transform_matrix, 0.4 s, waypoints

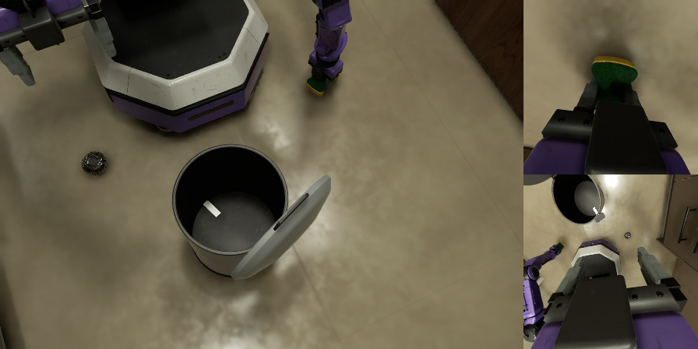R 462 -227 787, 0 0 -100, 0 -100 0, 94. L 241 379 20, -2 6 -100, -92 -39 0, 43. Camera 862 -158 1278, -30 17 -94, 42 91 3
right matrix: 1.000 0.000 0.000 0.462 0.000 -1.000 0.000 -0.227 0.000 0.000 -1.000 0.787; gripper: 0.094
left matrix: 0.386 -0.922 -0.025 0.241 -0.920 -0.387 0.056 0.379 -0.061 0.001 -0.998 0.020; gripper: 0.043

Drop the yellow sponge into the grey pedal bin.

right matrix: 1.000 0.000 0.000 0.462 0.000 -1.000 0.000 -0.226 0.000 0.000 -1.000 0.787
left matrix: 0.387 -0.922 -0.029 0.259 -0.920 -0.388 0.049 0.360 -0.057 0.008 -0.998 0.084; gripper: 0.041
